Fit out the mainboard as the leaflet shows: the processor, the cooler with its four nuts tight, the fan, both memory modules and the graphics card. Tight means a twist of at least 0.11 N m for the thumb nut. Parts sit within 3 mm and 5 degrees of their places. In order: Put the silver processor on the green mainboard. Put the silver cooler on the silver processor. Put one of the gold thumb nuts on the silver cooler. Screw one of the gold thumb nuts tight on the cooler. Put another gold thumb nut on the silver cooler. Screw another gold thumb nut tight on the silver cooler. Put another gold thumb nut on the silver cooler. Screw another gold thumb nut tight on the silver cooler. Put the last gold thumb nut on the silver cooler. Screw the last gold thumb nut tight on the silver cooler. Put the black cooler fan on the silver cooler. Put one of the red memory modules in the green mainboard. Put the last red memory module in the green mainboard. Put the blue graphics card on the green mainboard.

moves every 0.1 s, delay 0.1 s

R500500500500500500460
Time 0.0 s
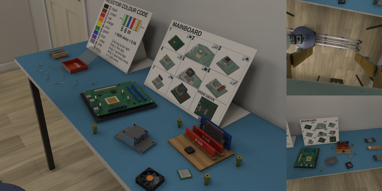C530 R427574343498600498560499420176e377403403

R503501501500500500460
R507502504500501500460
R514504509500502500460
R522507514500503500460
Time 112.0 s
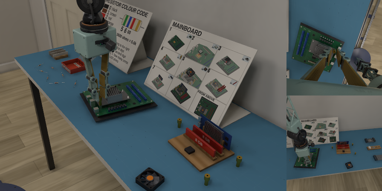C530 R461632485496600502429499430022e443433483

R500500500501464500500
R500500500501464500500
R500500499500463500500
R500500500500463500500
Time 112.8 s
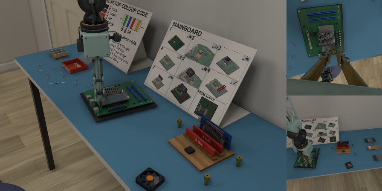C530 R461632485496600499526500403022e443433483

hold
R500500500500497500500
hold
hold
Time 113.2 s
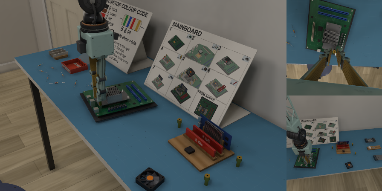C530 R462632485496600498550500413022e443433484

hold
R500500500500500500478
hold
hold
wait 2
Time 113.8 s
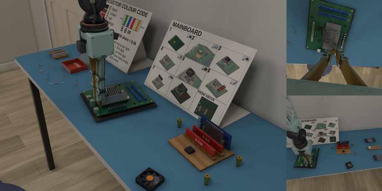C530 R462632484496600498550500413013e443433483

hold
hold
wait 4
R500500500500508500500
R500500500500522500500
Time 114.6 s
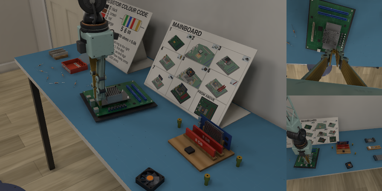C530 R462632484496600498549500413012e443433483

R500500500500533500500
R500500500500499500500
R500500500500484500500
hold
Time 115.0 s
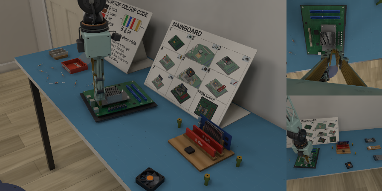C530 R461632484496600498537500407013e443433483

hold
hold
R500500500500500500514
R500500500500500500509
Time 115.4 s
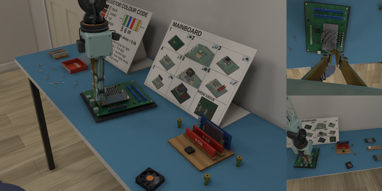C530 R461632484496600498538500408012e443433483

hold
hold
hold
hold
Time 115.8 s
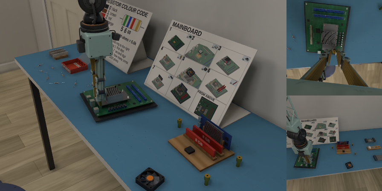C530 R461632484496600498538500408022e443433483

hold
hold
R500500500500498500500
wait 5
R500500500500500500478
hold
hold
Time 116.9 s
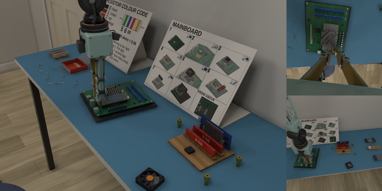C530 R462632484496600498540500408022e443433483

hold
hold
hold
hold
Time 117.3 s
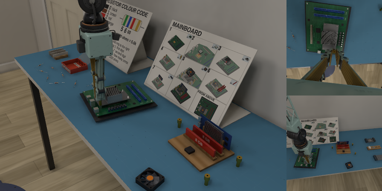C530 R462632484496600498540500408013e443433483

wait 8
R500500500500501500500
R500500500500505500500
R500500500500510500500
R500500500500511500500
R500500500500497500500
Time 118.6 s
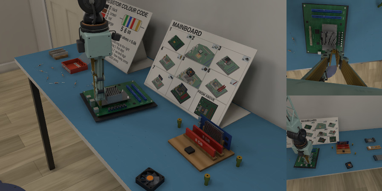C530 R461632485496600498532500405013e443433483

hold
hold
hold
hold
R500500500500500500515
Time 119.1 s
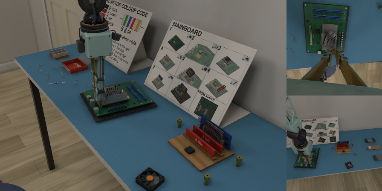C530 R461632484496600498536500407013e443433483

R500500500500500500509
hold
hold
hold
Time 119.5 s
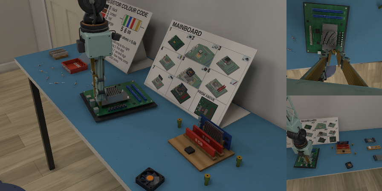C530 R461632484496600498536500407022e443433483

hold
R500496500500500500508
R501491499
R502482499
R506476497
R517479494500499500500
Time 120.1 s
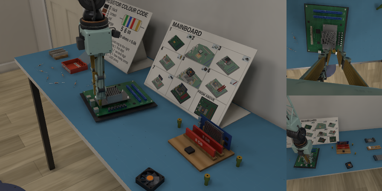C530 R462629484496600498536500407030e440430483

R529488490500497500500
R538496487500495501500
R539498486500493500500
R539499487500492499500
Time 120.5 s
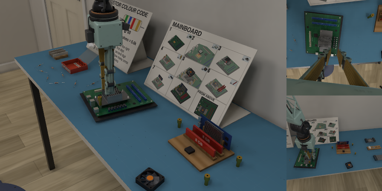C530 R472622481496600498540500408030e438427479

R539500489500492499500
R540499488499492499500
R541498488499492498500
R540499489500492498500
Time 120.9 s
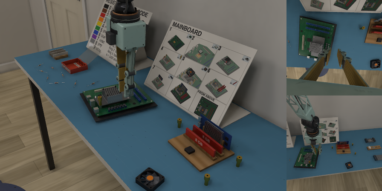C530 R489622475495600498550501414030e442431474

R539501489500492498500
R539502489500492498500
R540501490499492498500
R541501488499492498500
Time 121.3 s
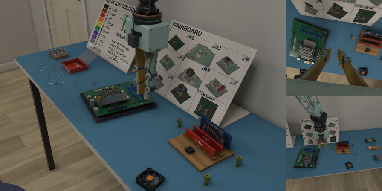C530 R505622471496600498560501420030e447437471

R542501488500493498500
R541501487500493498500
R540504487500493498500
R533514489500494498500
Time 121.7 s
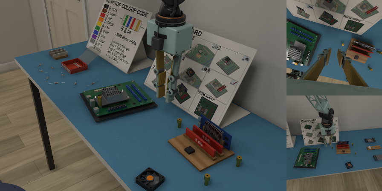C530 R523622465496600498569501427030e453444467

R525525491500496498500
R513531495
R504530498
R499522500
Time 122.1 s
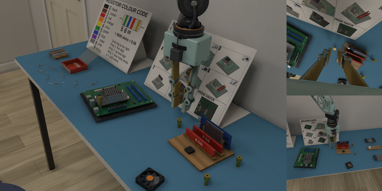C530 R533630462496600498573502432030e461456465

R499514501
R500506501
hold
hold
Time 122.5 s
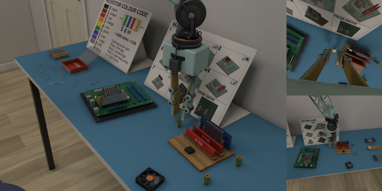C530 R533637462497600498573500432030e463460465

hold
R500501500
R500503499
R500505499
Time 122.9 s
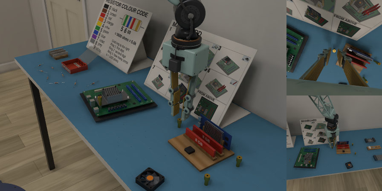C530 R533637462498600497573500432030e463460465

R499507499500500499500
R500508499
R500507499
R500506500
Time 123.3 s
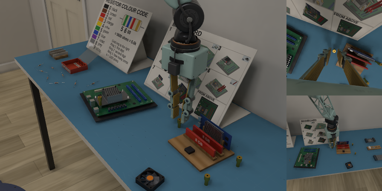C530 R533640462499600497573499432030e464461465

R500505500
hold
hold
hold
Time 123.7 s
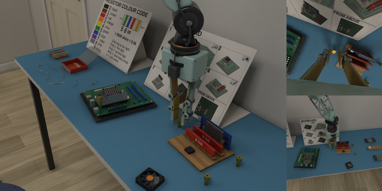C530 R533642461499600497573499432030e465462465

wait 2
R500499501
hold
R499498501
hold
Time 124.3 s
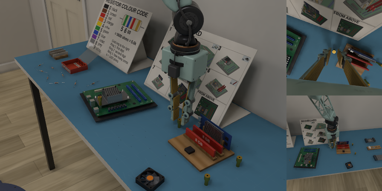C530 R533641462499600497573499432030e464462465

hold
hold
R501501500500500500482
hold
R500500500
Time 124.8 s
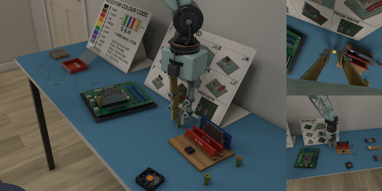C530 R533641462499600497573499432030e464462465

hold
R500500500500500500496
R500500500
hold
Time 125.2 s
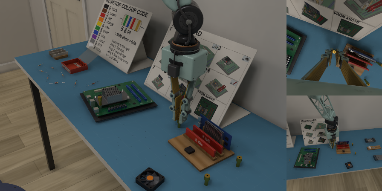C530 R533641462499600497573499432014e464462465

hold
hold
R500497500
R499492500
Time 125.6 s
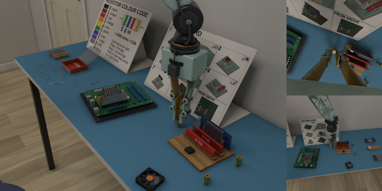C530 R533641462499600497573499432013e464462465

R499485500
R500479500
R501473500
R500468500
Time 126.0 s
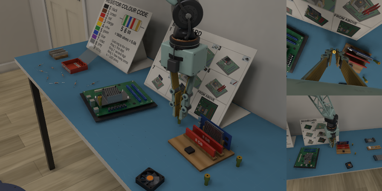C530 R533636462499600497573499432013e462458465

R497468501500498501500
R493469504500496501500
R487477510500495501500
R481485516500495501500
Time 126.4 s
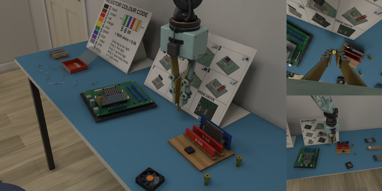C530 R532622462499600497575499434013e456448465

R476494522500494501500
R475498525500494501500
R475500525500494501500
R477499524500494501500
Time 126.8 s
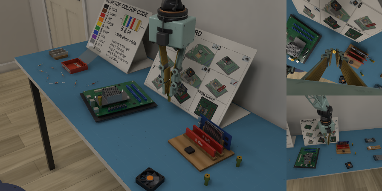C530 R523619471500600497580498440013e451441471

R476499524500494501500
R476500524501495501500
R476499523501495501500
R475498522501494501500
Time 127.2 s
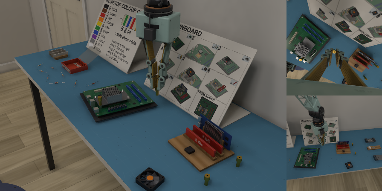C530 R513618481500600496585498447013e447437478

R475499521500494501500
R476500520500495501500
R476500522501495502500
R475501523501494502500
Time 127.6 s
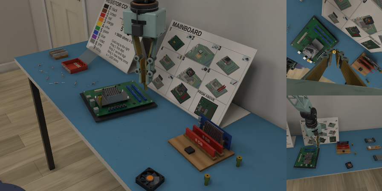C530 R503618490501600496589497454013e443433484

R474501523500494501500
R474500522500494501500
R475499523501495501500
R475501523501495501500
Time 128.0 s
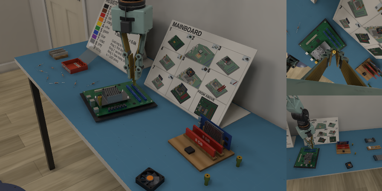C530 R492618499501600496592498462013e439430491

R476506521
R479511518
R488517511
R496520505
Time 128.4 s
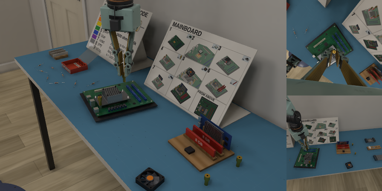C530 R483620508501600496594498466013e436429498

R500518501
R500512500
hold
hold
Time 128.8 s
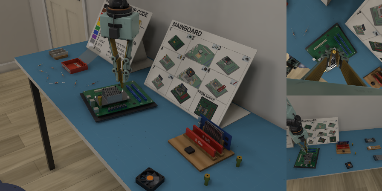C530 R482628510500600497594499466013e441434500

hold
hold
hold
R500501500
hold
